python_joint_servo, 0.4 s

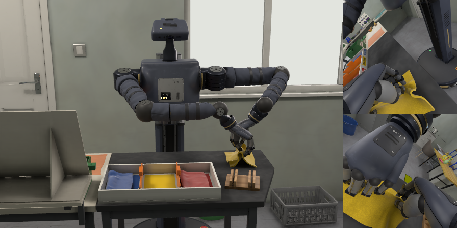R joints 74 -16 -87 72 71 -55 4, 400 299 56, 0 1 -100, 10 99 1, 0, tips 17 45 122, 22 60 126, 4 57 125, -13 52 122, -27 53 109. L joints 70 96 -89 128 118 -61 -78, 288 309 54, 0 0 -100, 11 99 0, 0, tips 17 -45 121, 25 -58 126, 4 -56 125, -13 -52 122, -28 -53 110. Torso joints 682. Base. Camera 2064 -86 661, -97 4 -25, 5 100 -1
right.servo_j([1.287, -0.273, -1.522, 1.262, 1.231, -0.955, 0.070])
right.gripper.move(0.000)
right.move_thumb(0.017, 0.045, 0.122)
right.move_index(0.022, 0.060, 0.126)
right.move_middle(0.004, 0.057, 0.125)
right.move_ring(-0.013, 0.052, 0.122)
right.move_little(-0.027, 0.053, 0.109)
left.servo_j([1.217, 1.681, -1.548, 2.230, 2.058, -1.072, -1.366])
left.gripper.move(0.000)
left.move_thumb(0.017, -0.045, 0.121)
left.move_index(0.025, -0.058, 0.126)
left.move_middle(0.004, -0.056, 0.125)
left.move_ring(-0.013, -0.052, 0.122)
left.move_little(-0.028, -0.053, 0.110)
torso.move(0.682)
base.move(0.000, 0.000, 0.000)

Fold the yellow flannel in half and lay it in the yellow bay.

right.servo_j([1.302, -0.272, -1.507, 1.268, 1.240, -0.970, 0.071])
right.move_thumb(0.019, 0.069, 0.109)
right.move_index(0.020, 0.039, 0.118)
right.move_middle(0.004, 0.049, 0.121)
right.move_ring(-0.013, 0.053, 0.122)
left.servo_j([1.233, 1.686, -1.524, 2.234, 2.073, -1.102, -1.349])
left.move_thumb(0.019, -0.069, 0.108)
left.move_index(0.020, -0.038, 0.117)
left.move_middle(0.004, -0.048, 0.122)
left.move_ring(-0.013, -0.051, 0.122)
